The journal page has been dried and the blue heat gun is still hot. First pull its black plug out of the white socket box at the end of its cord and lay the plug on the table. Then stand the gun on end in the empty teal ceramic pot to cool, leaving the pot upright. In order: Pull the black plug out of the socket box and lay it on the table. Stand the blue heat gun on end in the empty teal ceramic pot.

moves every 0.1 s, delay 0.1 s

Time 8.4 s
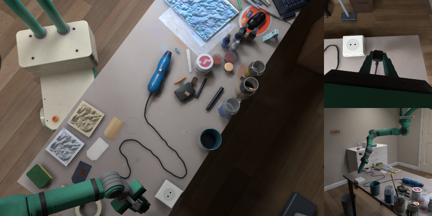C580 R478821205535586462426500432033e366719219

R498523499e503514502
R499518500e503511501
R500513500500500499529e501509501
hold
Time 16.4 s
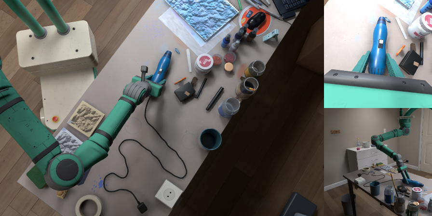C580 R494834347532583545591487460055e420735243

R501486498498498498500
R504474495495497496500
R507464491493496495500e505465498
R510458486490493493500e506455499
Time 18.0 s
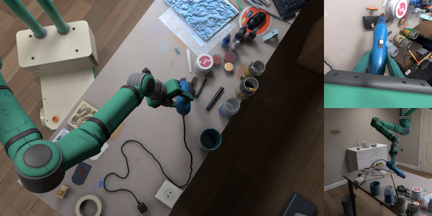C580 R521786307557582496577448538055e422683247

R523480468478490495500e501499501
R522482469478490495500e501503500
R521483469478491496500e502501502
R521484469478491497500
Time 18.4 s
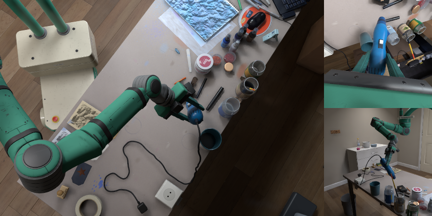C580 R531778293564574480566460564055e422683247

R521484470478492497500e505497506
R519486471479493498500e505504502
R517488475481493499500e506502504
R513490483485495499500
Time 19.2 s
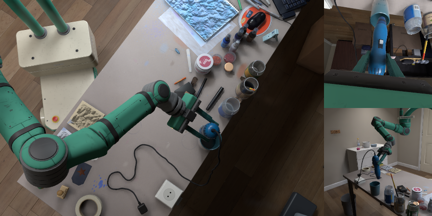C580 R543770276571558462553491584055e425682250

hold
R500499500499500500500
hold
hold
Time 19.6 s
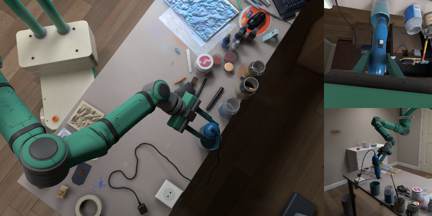C580 R543770276571558461553491584055e425682251

hold
hold
hold
hold
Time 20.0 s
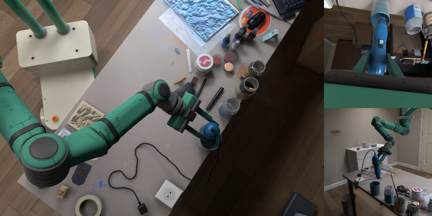C580 R543770276571558461553492584055e426682251

hold
R504501498498499500500
R510503497496499500500
R516510497495498499500
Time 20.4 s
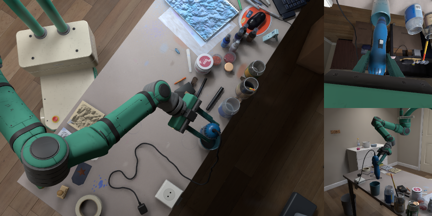C580 R544770275571558461552493585055e426682251

R518517497494498499500
R513526497495498500500
R507531499497499500500
R502534499
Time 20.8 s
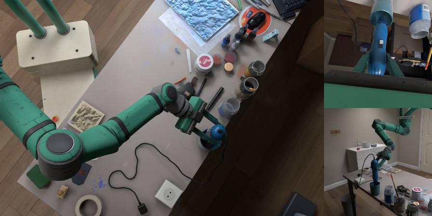C580 R550779274572555458550499586055e432689254

R500534501
R499531500
R499527500
R500521500
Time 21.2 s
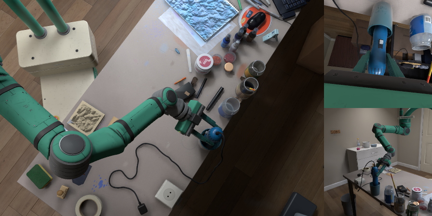C580 R551794274573554458550499586055e435700254

R500517500
R499513500
R499510500
R500505500
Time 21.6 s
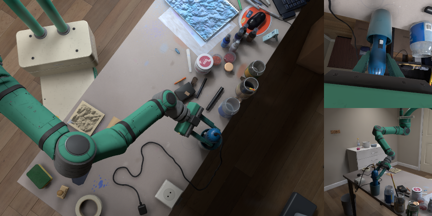C580 R551801274573555458550499586055e436707255

hold
hold
hold
R500499500
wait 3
R500500500500500500531
hold
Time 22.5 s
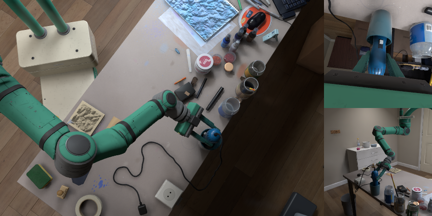C580 R551801274573555458550499586055e436707255

hold
hold
R498499501
R494497503
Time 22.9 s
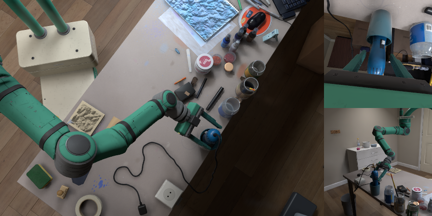C580 R551801274573555458550499586086e436707255

R488493506
R481486511
R474480515
R469476517
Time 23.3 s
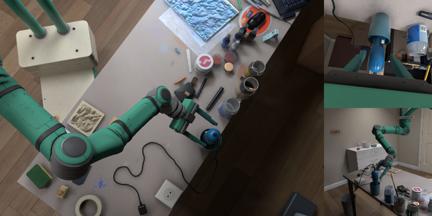C580 R544797278573554458550499586086e434704254

R468474518
R469475518
R473478514
R482484511
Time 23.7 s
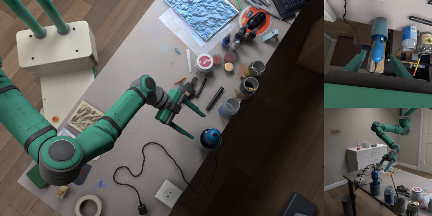C580 R531786285573554458550499587086e430695251

R489491506
R496496502500500500500
R499499499
hold
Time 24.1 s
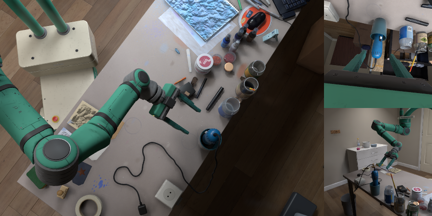C580 R527783288573554458550499587086e429691251

hold
R500500500
R500500501
hold
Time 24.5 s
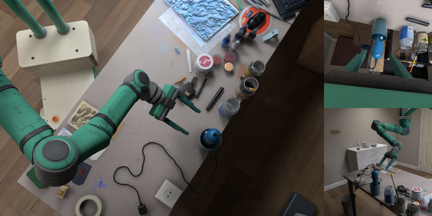C580 R527783287573554458550499587086e428691250

hold
hold
hold
hold
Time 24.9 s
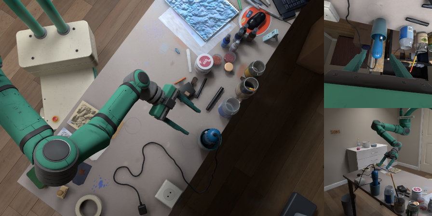C580 R527783288573554458550499587086e429691250

hold
hold
hold
hold
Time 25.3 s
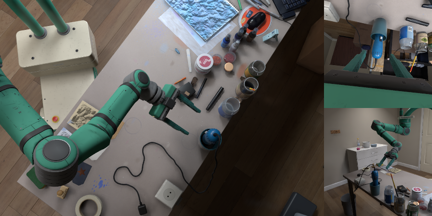C580 R527783288573554458550499587086e429691250

done
